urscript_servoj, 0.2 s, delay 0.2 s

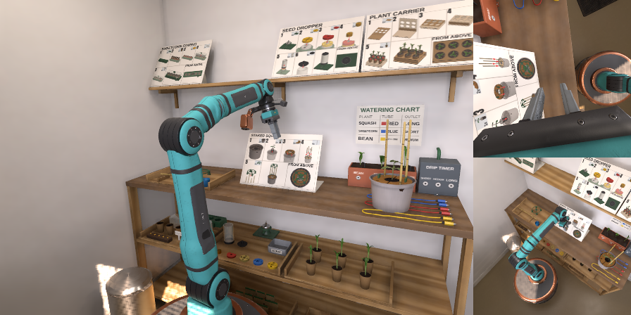R joints 7 -11 92 -16 96 -103, 525 -124 292, 2 -29 -96, -100 -6 -1, 32. Base. Camera -769 -604 501, 86 46 -22, 47 -88 -5
servoj([0.1299, -0.1973, 1.5995, -0.2856, 1.6710, -1.7996])
rq_move(182)
set_base([0.000, 0.000, 0.0000])

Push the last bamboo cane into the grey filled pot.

servoj([-0.0180, -0.2106, 1.6236, -0.0695, 1.7213, -1.5956])
set_base([0.000, 0.000, 0.0003])
